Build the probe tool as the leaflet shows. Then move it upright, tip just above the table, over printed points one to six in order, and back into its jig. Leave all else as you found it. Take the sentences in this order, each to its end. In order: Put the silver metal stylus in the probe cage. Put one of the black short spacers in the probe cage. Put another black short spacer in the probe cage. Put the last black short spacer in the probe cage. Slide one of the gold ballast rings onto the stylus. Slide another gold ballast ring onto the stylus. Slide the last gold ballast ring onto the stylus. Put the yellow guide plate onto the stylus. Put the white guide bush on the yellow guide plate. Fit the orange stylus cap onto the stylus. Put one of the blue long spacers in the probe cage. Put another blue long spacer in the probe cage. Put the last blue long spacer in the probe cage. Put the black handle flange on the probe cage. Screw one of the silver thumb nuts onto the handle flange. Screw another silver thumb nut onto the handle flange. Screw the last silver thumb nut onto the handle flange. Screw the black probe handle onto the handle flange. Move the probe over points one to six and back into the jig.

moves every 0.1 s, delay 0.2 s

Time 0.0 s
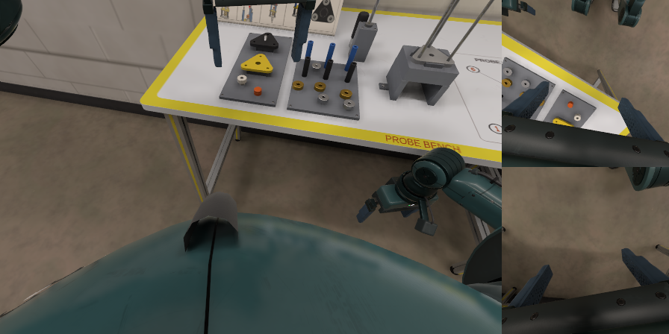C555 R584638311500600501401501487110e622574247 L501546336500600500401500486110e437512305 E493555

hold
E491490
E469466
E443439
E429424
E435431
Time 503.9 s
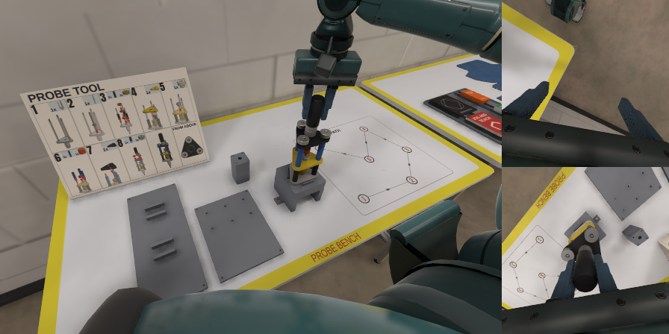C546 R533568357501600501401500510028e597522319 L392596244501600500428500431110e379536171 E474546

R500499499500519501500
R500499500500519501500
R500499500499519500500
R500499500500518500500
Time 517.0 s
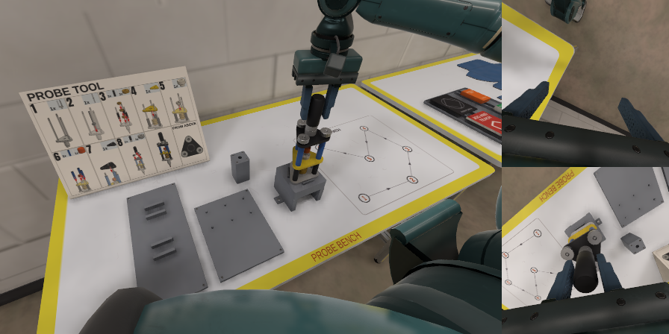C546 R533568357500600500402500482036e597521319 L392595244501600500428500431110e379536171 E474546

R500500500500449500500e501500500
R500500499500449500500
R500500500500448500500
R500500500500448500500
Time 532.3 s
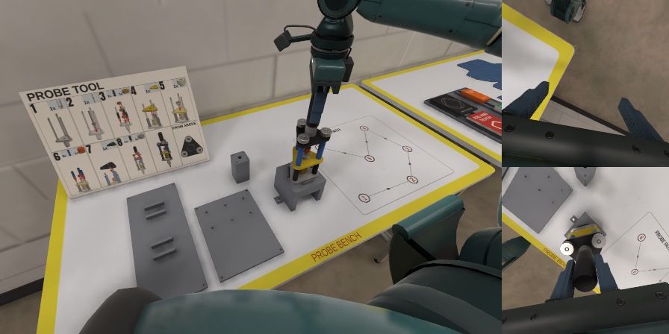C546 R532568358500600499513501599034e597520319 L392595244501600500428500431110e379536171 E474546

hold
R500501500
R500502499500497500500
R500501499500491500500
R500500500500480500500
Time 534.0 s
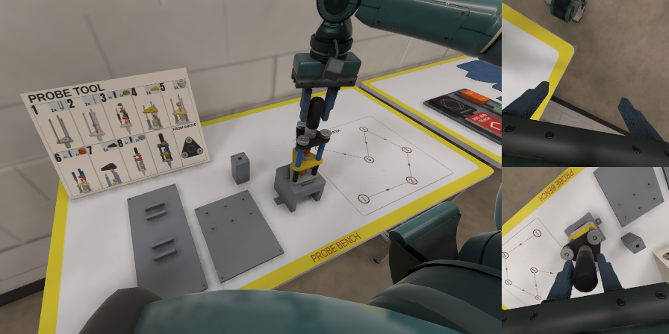C546 R533569357500600501402500482036e597522319 L392596244501600500428500431110e379536171 E474546

R500500500500449500500
R500500501500449500500e500500501
R500500500500448500500
R500500500500448500500
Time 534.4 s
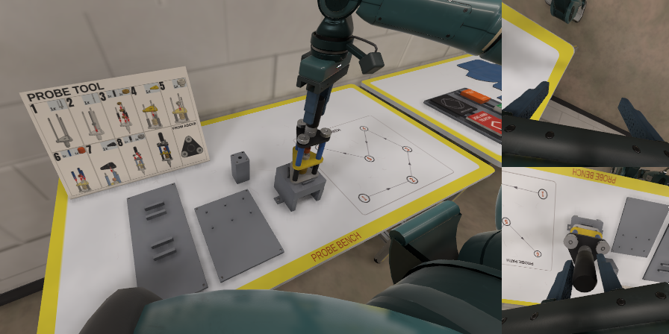C546 R534569357500600501441500419036e597522319 L392596244501600500428500431110e379536171 E474546

R500501500500449500500
R500500501500449500500e499499500
R500500500500448500500
R500499500500448500500
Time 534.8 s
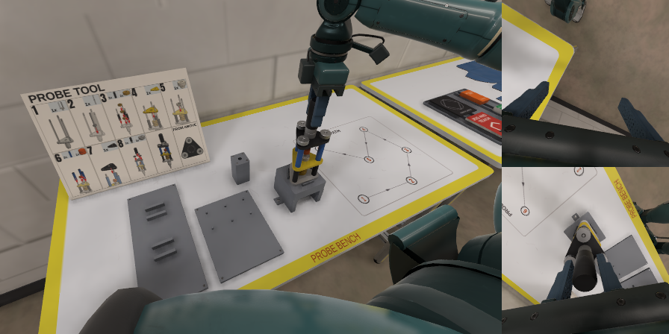C546 R534569357499600500514500401036e597524320 L392597244501600500428500431110e379536171 E474546

R500500500500449500500
R500500500500449500500e500500500
R500500500500448500500
R500500500501448501500
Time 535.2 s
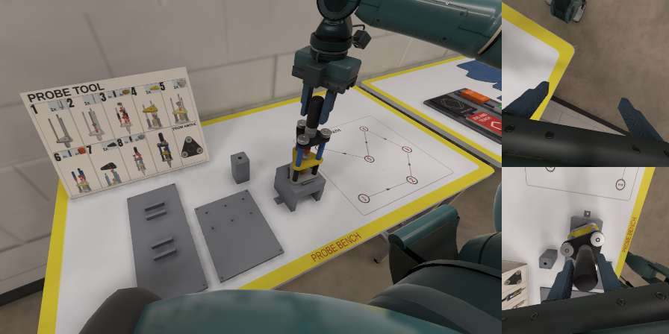C546 R533569358499600499579500439036e597524320 L392596244501600500428500431110e379536171 E474546

R500500500500448501500
R501500500500451500500e500499500
R500500500500455500500
R500500500500464500500
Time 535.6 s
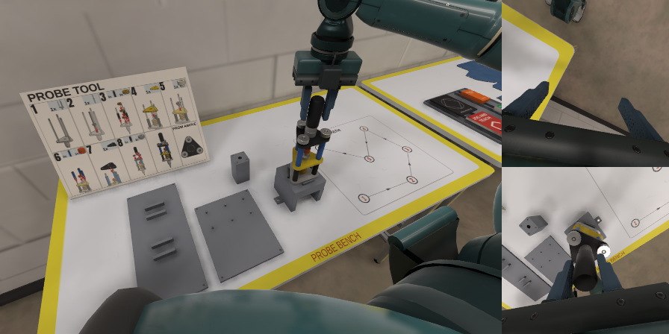C546 R533569358499600499599501511036e597524320 L392596244501600500428500431110e379536171 E474546

R500500500500475500500
R500500500500485500500
R500500500
hold
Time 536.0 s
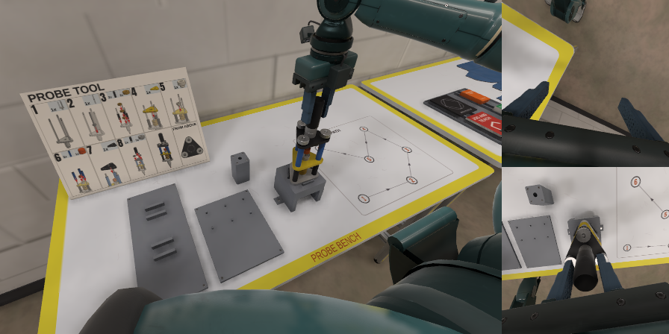C546 R533569358500600499584501555036e597525320 L392596244501600500428500431110e379536171 E474546

hold
R500500500500500500464
hold
hold
hold
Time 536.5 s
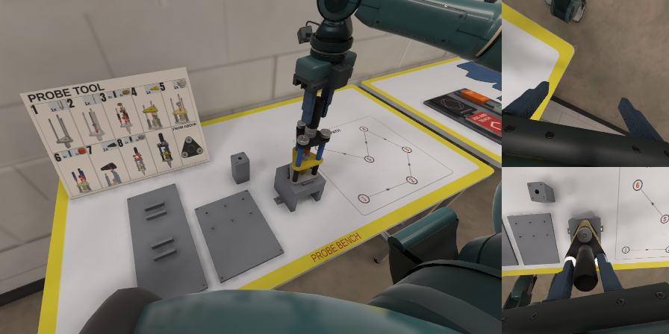C546 R533569358500600499582501557033e597525320 L392596244501600500428500431110e379536171 E474546

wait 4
R500501500
hold
hold
R500501500500507500500
R500501500500515500500
R500501500500526500500
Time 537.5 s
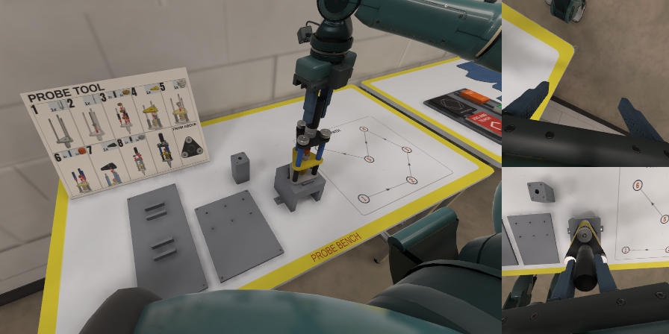C546 R533569358500600499582501557028e597525320 L392596244501600500428500431110e379536171 E474546

R500501500500536500500e501497499
R500501500500544500500
R500501500500549500500
R500501500500551500500
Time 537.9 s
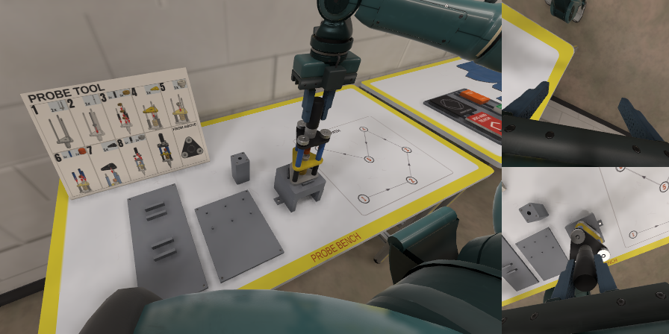C546 R533569358499600499599501516028e597525320 L392597244501600500428500431110e379536171 E474546

R500501500500552500500e500497499
R500501500500552500500
R500501500500552500500
R500501500500552500500
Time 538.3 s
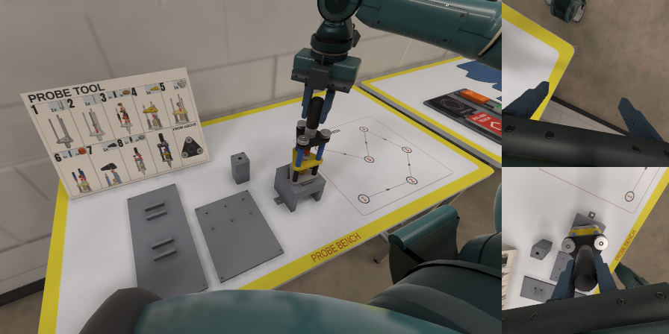C546 R533569358499600500583501444028e597524320 L392596244501600500428500431110e379535171 E474546

R500501499500552500500e500497500
R500501499499551500500
R500501499499551500500
R500501499499552500500
